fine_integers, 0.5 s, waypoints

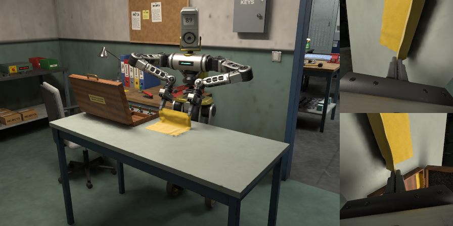R 379 -53 98, 53 -8 -84, 83 -14 54, 2. L 416 177 99, 53 -9 -84, -83 13 -54, 2. Base. Camera 2037 950 680, -83 -47 -30, -49 87 -1
37929,-5251,9807,20309,17279,5049,179,41576,17747,9893,-17582,20664,-6053,178,0,0,0

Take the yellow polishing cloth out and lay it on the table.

33186,-4577,5636,19841,16849,5502,0,37060,18436,5684,-17264,20203,-6533,0,0,3,2
